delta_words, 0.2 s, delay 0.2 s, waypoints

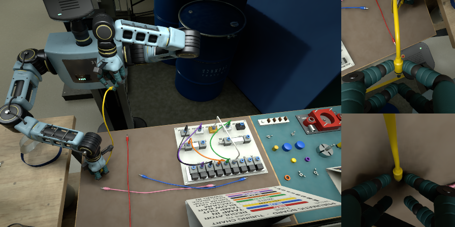R -302 896 300, -11 98 -14, 75 -2 -67, 17, tips 18 -17 131, 19 16 131, -19 16 131, -19 -16 131. L -205 577 537, -4 99 -15, -96 0 28, 6, tips 19 12 130, 19 -11 131, -19 -6 130, -19 5 130. Base. Camera 1786, 2 82 57, 100 -3 0

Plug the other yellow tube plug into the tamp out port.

R right 3 up 16 away 2 tipaway 0 open 1t500500500i500501500m500501500r500499500 L right 0 close 6t500490496i500517492m500514493r500486493 B500499500
